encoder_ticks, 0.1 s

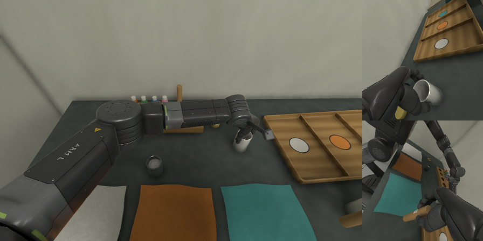R joints 93 119 -84 124 128 -81 -68, 196 -410 219, 0 0 -100, 31 95 0, 15, tips 15 30 124, 24 59 125, 6 61 125, -10 43 56, -22 41 51. L joints 78 -9 -92 66 57 -53 35, 483 -223 75, 0 0 -100, -67 75 0, 48, tips 15 -14 124, 24 -77 126, 6 -77 125, -10 -40 61, -21 -40 56. Torso joints 303. Base. Head 3 46. Camera 87 0 593, 67 4 -74, 5 -100 0
3102,3406,1097,3463,3500,1123,1277,15,15,30,124,24,59,125,6,61,125,-10,43,56,-22,41,51,2932,1951,1004,2801,2694,1450,2447,48,15,-14,124,24,-77,126,6,-77,125,-10,-40,61,-21,-40,56,303,0,0,2048,2081,2570

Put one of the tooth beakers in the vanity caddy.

3100,3394,1099,3457,3499,1129,1287,1,17,48,118,22,49,121,6,52,121,-10,43,55,-21,41,51,2938,1952,1008,2805,2698,1444,2446,33,17,-39,119,23,-64,124,6,-65,122,-10,-40,59,-20,-40,55,303,0,0,2048,2080,2570
